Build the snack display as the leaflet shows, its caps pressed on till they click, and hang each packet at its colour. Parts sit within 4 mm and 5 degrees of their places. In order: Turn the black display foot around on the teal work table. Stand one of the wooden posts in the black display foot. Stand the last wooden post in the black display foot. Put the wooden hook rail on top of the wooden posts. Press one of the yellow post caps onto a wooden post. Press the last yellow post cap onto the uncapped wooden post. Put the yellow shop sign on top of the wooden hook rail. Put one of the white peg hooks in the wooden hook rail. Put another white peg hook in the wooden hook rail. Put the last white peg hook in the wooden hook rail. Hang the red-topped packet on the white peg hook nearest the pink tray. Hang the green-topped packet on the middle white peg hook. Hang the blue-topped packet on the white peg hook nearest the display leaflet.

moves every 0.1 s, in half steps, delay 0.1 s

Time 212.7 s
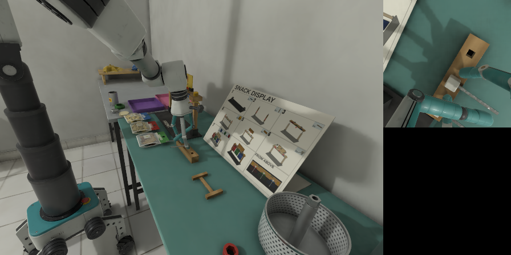C527 R497601404518598509413520456058t500553655i523513699m477513699e452485324

hold
Ri495498501m505497501
hold
Ri495497501m505497501
Ri494496500m506496500
Ri493496499m507496499
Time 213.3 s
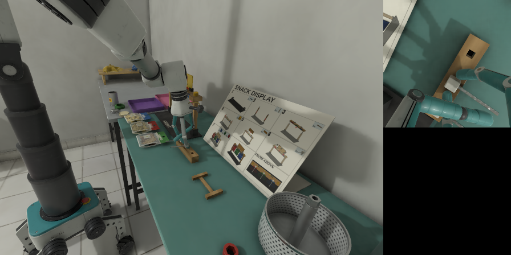C527 R497601404518598509413520456051t500553655i518511700m482511700e452485324

hold
Ri496498499m504498499
Ri494497499m506497499
Ri491496498m509497498
Ri490497498m510497498
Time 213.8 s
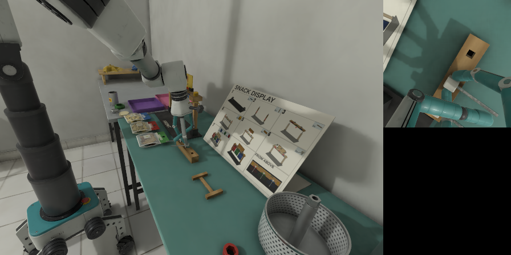C527 R497601404518598509413520456043t500553655i514507700m486507700e452485324

Ri489498497m511498497
Ri489499497m511499497
Ri489500497m511500497
hold
R497484501
R497462501
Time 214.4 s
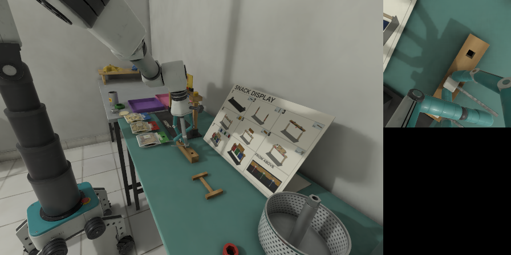C527 R497601404518598509413520456043t500553655i513507700m487507700e452485324

R492436509
R483414525
R471400546
R461394565
R453396580500500500500
